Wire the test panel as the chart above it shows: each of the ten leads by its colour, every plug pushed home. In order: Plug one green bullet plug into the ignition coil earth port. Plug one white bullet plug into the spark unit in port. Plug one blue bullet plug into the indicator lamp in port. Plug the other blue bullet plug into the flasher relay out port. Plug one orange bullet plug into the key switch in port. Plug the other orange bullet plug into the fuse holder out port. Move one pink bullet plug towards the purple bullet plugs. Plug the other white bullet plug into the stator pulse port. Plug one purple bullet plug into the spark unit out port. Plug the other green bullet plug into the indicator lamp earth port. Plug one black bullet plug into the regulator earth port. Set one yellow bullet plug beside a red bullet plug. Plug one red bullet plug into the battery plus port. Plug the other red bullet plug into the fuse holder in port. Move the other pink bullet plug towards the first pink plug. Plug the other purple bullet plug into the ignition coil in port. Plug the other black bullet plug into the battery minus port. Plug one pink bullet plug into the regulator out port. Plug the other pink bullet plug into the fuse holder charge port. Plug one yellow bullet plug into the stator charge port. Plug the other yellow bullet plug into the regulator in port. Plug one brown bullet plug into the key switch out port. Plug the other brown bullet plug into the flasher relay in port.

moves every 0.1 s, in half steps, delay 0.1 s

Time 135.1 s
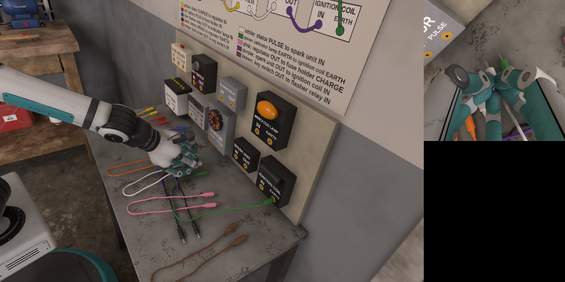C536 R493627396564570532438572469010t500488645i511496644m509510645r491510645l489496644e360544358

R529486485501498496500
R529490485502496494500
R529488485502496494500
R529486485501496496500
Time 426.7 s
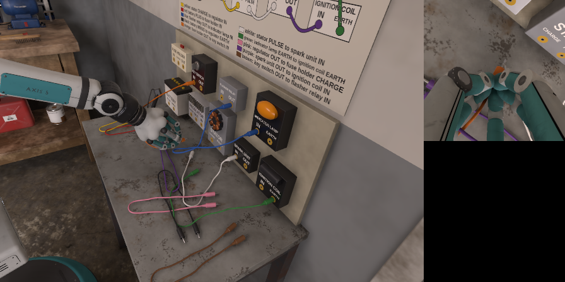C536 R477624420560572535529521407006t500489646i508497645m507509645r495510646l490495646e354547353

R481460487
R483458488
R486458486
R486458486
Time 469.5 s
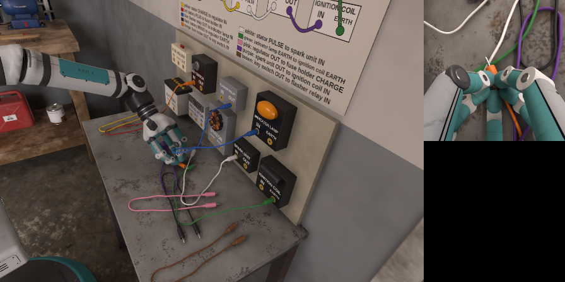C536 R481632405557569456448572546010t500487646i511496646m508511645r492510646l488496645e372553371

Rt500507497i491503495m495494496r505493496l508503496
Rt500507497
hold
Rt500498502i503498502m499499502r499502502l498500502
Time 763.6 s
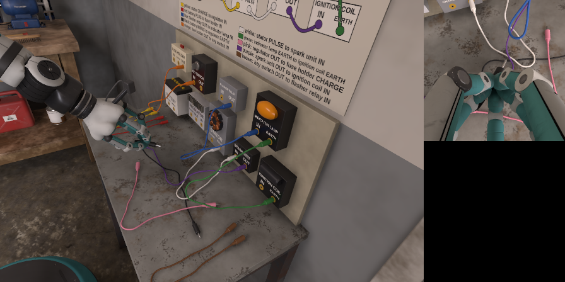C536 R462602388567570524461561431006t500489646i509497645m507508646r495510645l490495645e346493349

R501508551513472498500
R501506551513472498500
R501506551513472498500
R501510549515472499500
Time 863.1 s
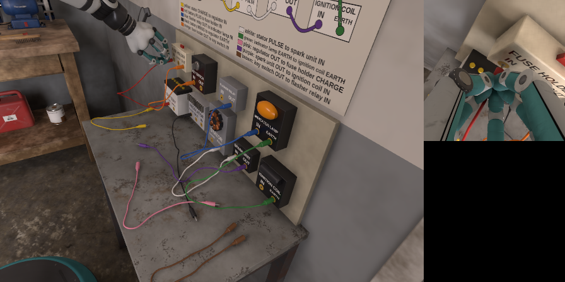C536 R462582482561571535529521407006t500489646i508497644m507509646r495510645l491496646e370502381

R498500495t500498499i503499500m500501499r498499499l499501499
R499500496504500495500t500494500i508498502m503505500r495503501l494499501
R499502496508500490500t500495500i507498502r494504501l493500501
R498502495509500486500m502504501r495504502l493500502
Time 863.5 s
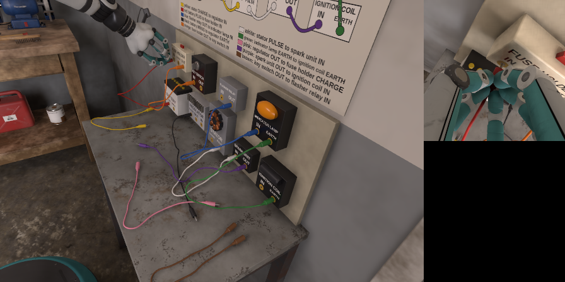C536 R462582482563569536529522407013t500485646i513496645m509511646r493512645l488494646e369502381

R498504495509498486500r496503501l494501501
R499504496507498486500r498501501
R499502496507500488500r500499500l500500499
R499500497505500493500r501499500l502500500
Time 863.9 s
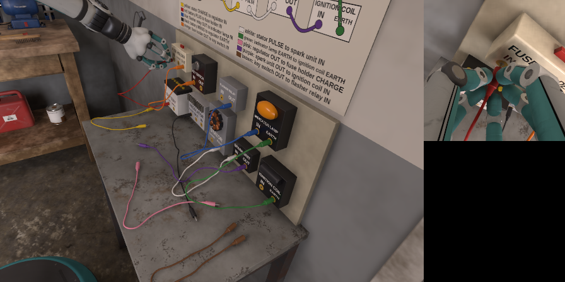C536 R462584482569559541533525409020t500483647i516495646m510514647r488515647l481495647e368501380

hold
hold
Rt500502500i499500500m499498500r502498500l502500500
Rt500505500i496501500m497496500r503496500l505501500
Rm497495500r503496500l505501500
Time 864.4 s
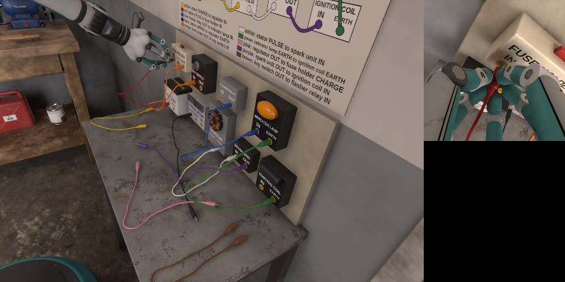C536 R462584482570558541533525409017t500484647i516495647m510514647r490513647l484495647e368501380

Rt500505500i495502500m497495500r504495500l506502500
Rt500505500i495502500m497495499r501499499l501500499
Rt500505500i495502500m496495500
R501498498t500500499i494502499m499499499l500500499
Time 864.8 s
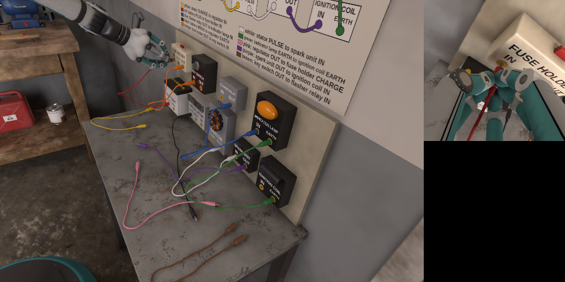C536 R462584482570558541533525409009t500489648i512496648m507510648r492512648l487495648e367501380

Ri492503501
Rt500505498i492502499m497494497r503495498l505502498
Rt500509496i490503492m493490494r506492495l509503495
Rm494490494r506491494
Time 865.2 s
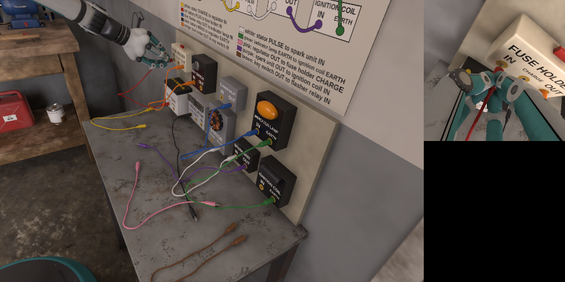C536 R462583482571558541533525409008t500489647i509497650m505509648r491512648l486495647e367501380

Rt500508496i490503491m494489493r507491494l510504494
Rt500509496i488503492m493489493r507490494l511504494
Rt500509495i487504492m493488492r508489493l512505493
R501498496499500502500t500507496i490503494m494491494r506492495l509504495
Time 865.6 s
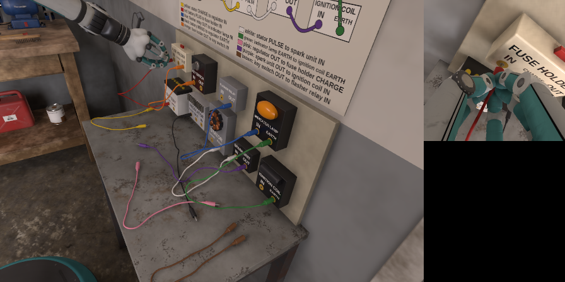C536 R462584482570558541533525409006t500491647i510498647m505508647r492511647l487495647e367501380

R503496499498500506500
R503494499497500508500
R503494499497500508500t500508496i489503493m494490493r506491494l510504494
R503496499496500505500i488503493m493489493r507490494l511504494
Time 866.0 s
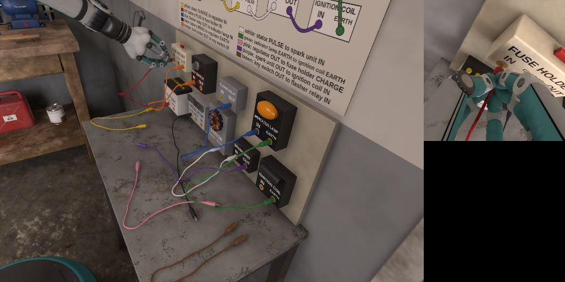C536 R462583482568561540532525409006t500491647i510498647m505508647r492511647l487495647e368501380

R504496499t500509495i487504492m493488492r508489493l512505493
Ri486504491r508489492
R506498500t500510495m493487492
R508498501l512505493
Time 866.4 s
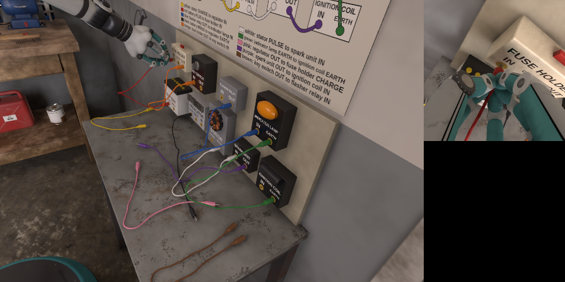C536 R462583482567563540532524408005t500491646i509498647m504508647r493511647l488495647e368501380

R510498502t500509495
R512500502
R512500502
R513498505
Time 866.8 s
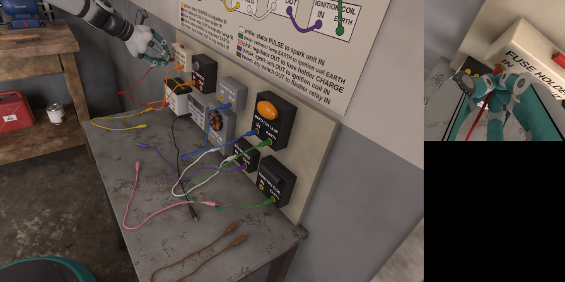C536 R463582482567563540532524408004t500492646i509499647m503508647r493511646l488495647e369502380

R511498504
hold
hold
R504498499
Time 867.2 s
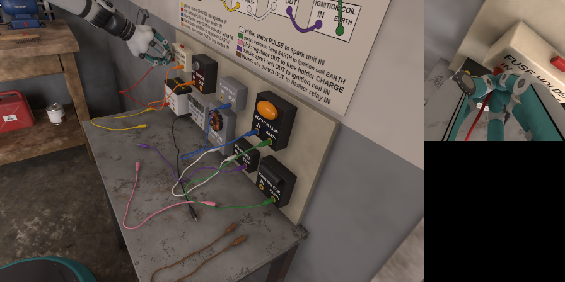C536 R464582483567563540532524408004t500492646i509499647m503509647r495511646l488494647e369502381

R501498496
R498498495
R496498494
R496498494
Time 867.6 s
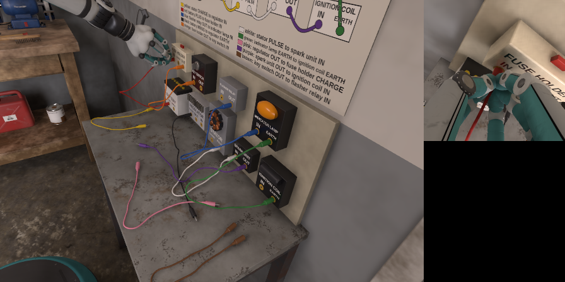C536 R464582483567563540532524408004t500492646i509499647m503508647r495511646l489494646e369502381

hold
hold
Rt500507496i489502493m495489493r504490495l509506494
R496498494t500503498i493500496m498493496r502493497l506505497
R493494491t500496500i502498499m504501499r498499500l499502500
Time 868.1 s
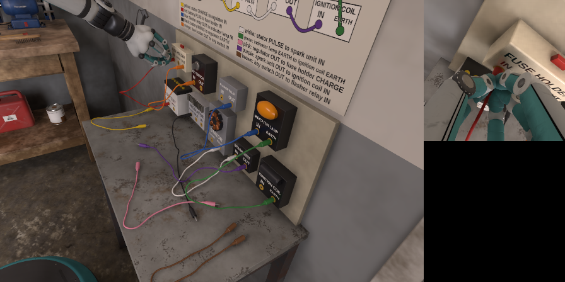C536 R463582482567562540532524408004t500491646i509498647m503508647r495511646l489494646e369502380

R491490490t500497500i501498499r499498500l500503500
R487484489t500495500i504498499m505504500r496501500l497503500
R485480488t500493500i506498500m505506501r494504500l493502500
R479476486t500490500i508497500m506508501r494508500l490499500
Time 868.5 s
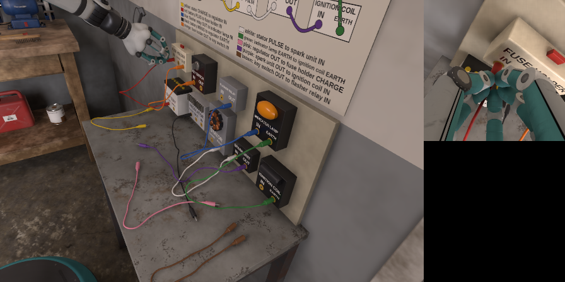C536 R461580481567563540532524408011t500487647i513496646m507511646r492511646l487496647e367501379

R473478482t500492500i508497500m505507500r495507500l492497500
R458482468499502502500
R448490456499504502500
R444494450499506502500
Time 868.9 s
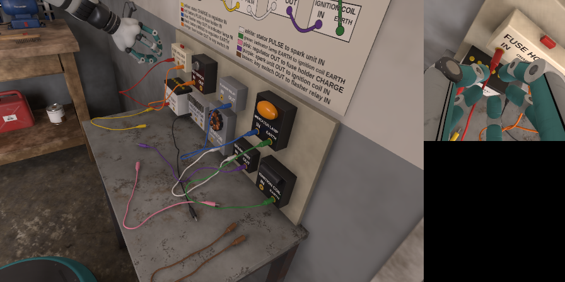C536 R453576476567563539531524408029t500478646i521493646m513518646r487518646l479493647e362498373

R447498447499506504500
R464504436499506504500
R482506426499504504500
R492506421498504506500
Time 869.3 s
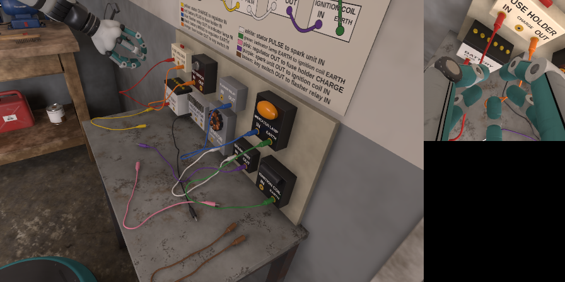C536 R444577463568564536526524407030t500477646i522493646m513518646r486518646l478493647e355494362

R492506421
R492508423499504504500
R491510425499506504500
R496512424499506504500
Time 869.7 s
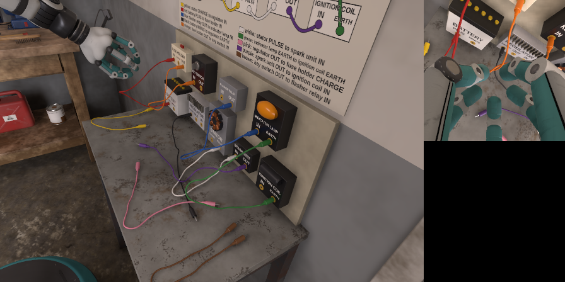C536 R442579446567567534523524406030t500477646i522493646m513518646r486518646l478493647e348493351

R503514422497508503500
R514518426497510503500
R523522430498512506500t500498500i502500500m501502500r499502500l498499500
R527522431498514506500t500497500i502499500m502502500
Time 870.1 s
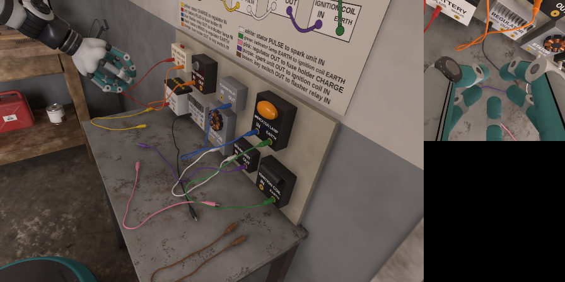C536 R443583430567569529517523404030t500477646i522493646m513519646r486518646l478493647e343493343

R528522429496514505500
R528522429496514505500
R527522431499514504500
R527522431499516504500
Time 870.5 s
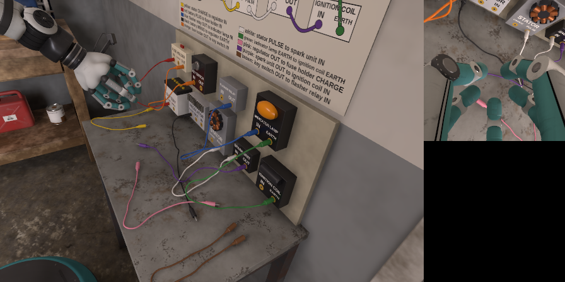C536 R449588414566572521506522403035t500474646i524492646m515520646r485520646l476492647e340494343

R528522429498516506500
R529522432498516506500
R533522433498516506500
R536526436498516506500
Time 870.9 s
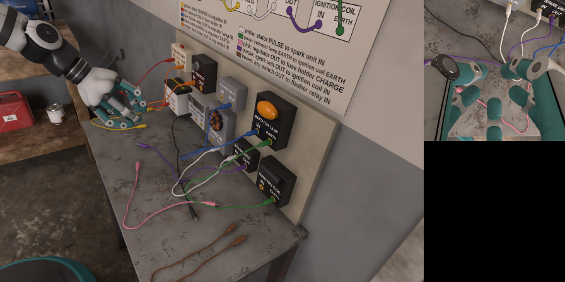C536 R455593399565575512494521403035t500474646i524492646m515520646r485520646l476492647e340493345

R540530442498516506500
R546534444498514506500
R549534446498514506500
R549532447498514506500
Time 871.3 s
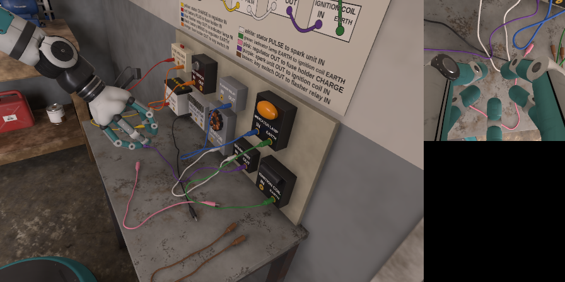C536 R464600386563578504482520404035t500474646i524492646m515520646r485520646l476492647e347493349

R546532449500514506500
R545530446501512504500
R547528447501512504500
R547528451501512504500
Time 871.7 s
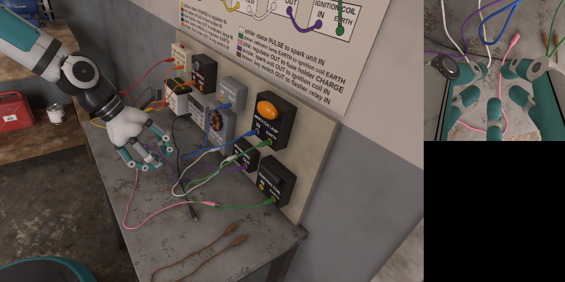C536 R474608375559581499472519406035t500474646i524492646m515520646r485520646l476492647e359494353

R550530461499510502500
R558530476499506502500
R565530491
R567530497
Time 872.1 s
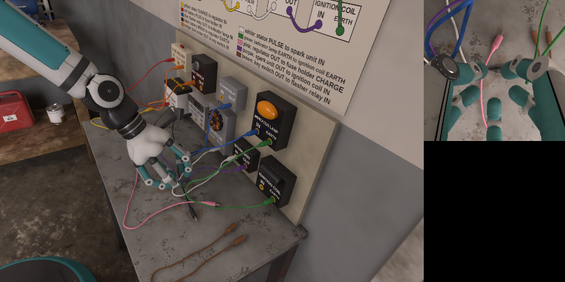C536 R487615368557582495466518408035t500474646i524492646m515520646r485520646l476492647e373497355

R566530494500500500500
R562530493
R553528494500500500500
R540520495
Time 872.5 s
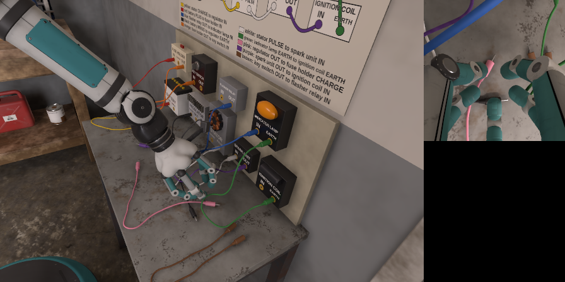C536 R501622367556583495465518408035t500474646i524492646m515520646r485520646l476492647e388503356

R529510498
R513502498
hold
hold
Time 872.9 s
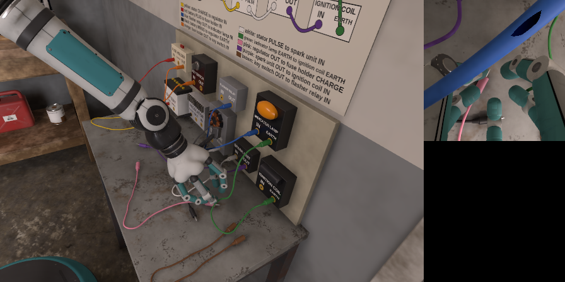C536 R506625366556583495465518408035t500474646i524492646m515520646r485520646l476492647e394507357

hold
hold
hold
hold
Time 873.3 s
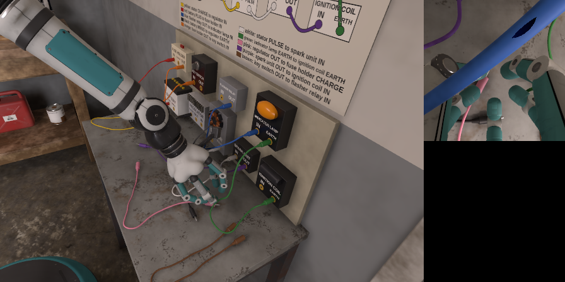C536 R506625366556583495466518408035t500474646i524492646m515520646r485520646l476492647e394507357

R497498501
hold
hold
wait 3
R498502499
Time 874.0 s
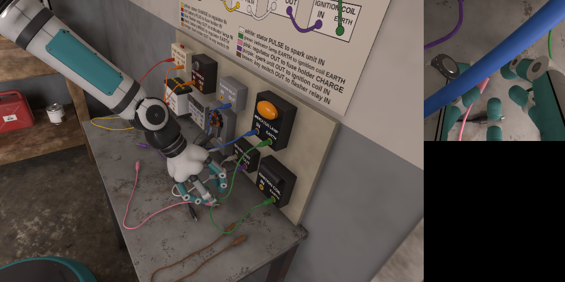C536 R506625367556583495466518408035t500474646i524492646m515520646r485520646l476492647e394507357

R501506498
R503508499
R504506501
R504506501
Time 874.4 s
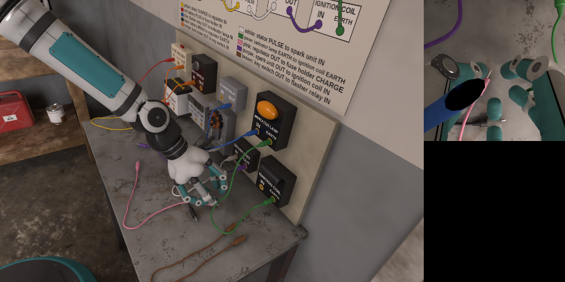C536 R507627367556583495465518408035t500474646i524492646m515520646r485520646l476492647e395508357

R502506501
R500508500
R501510498
R501510498
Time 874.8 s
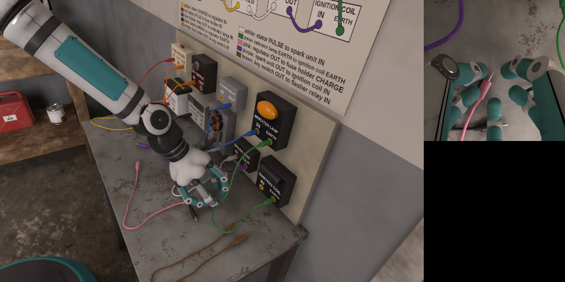C536 R507629367556583495466518408035t500474646i524492646m515520646r485520646l476492647e397509357

R501508498500502500500
R500508500
R500510500
R498510499
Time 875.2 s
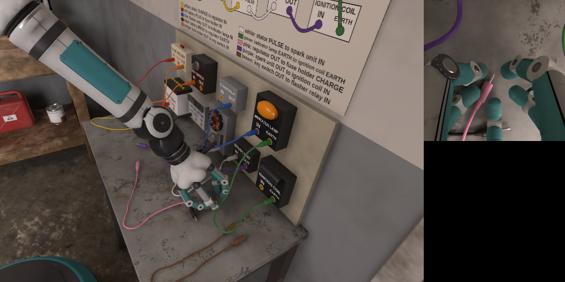C536 R508631367556583494465518408035t500474646i524492646m515520646r485520646l476492647e399510358

R499508497
R499504497
R498502499
R498504499
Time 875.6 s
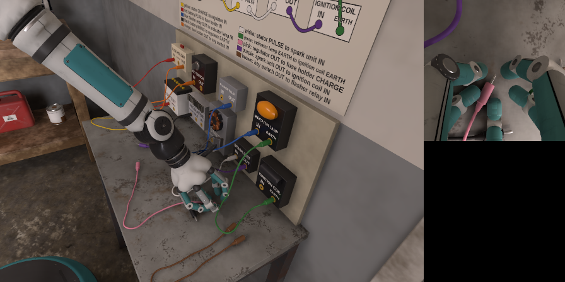C536 R508633367556583494465518408035t500474646i524492646m515520646r485520646l476492647e400511358

R498504499
R498504499
Rr499501501
Rl497500501
hold
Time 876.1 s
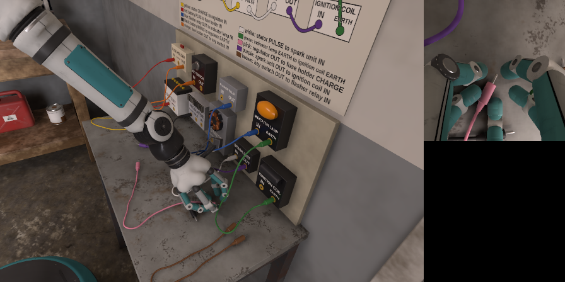C536 R508633367556583494465518408034t500474646i524492646m515520646r487520646l478492646e400511358

Rr497501502
Rt500501500i499501500m499499500r498500501l499501501
Rt500505500i496502500m497496500r501497501l503502501
Rt500508500i492503500m495493500r503494501l506503501
Rt500510500i490503500m494492500l504502500
Rt500505500i495501500m497496500r499500500l500501500
Rt500501499i499500499m499499499r500497499l502502499
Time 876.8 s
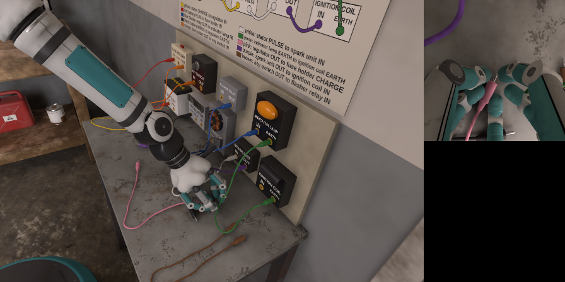C536 R508634367556583494465517408021t500482647i518494647m511515647r490516647l482493647e400511358

Rt500503498i495502497m497496497r504493497l508504497
Rt500507497i490503495m494492495r507489495l512505495
Rt500508496i489504494m493491494r507487493l513506493
R498498499
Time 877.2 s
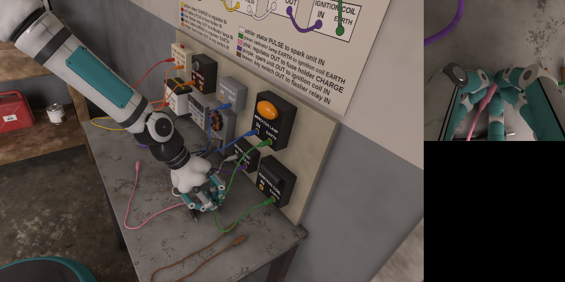C536 R508634367556583494465517408011t500487645i512496644m507510644r494514646l487492646e400511358

hold
Rm496495497l509507495
hold
R498496499
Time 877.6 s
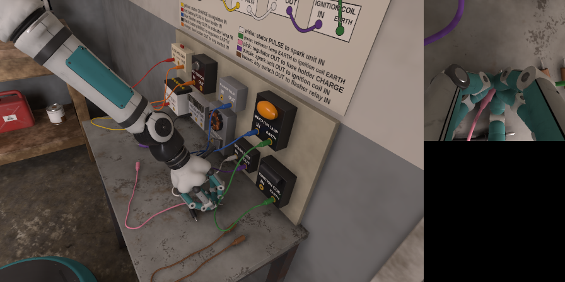C536 R508634367556583494465518408008t500489644i509497643m506508643r495514645l488492645e400511358

R498492499t500501500i498501499m499498499r501492497l505506497
R492486499t500503499i495502497m497496497r503490495l508506495
R483480500t500504498i494502496m496495496r503489494l509507494
R470478502500498500500i493503496r504488494
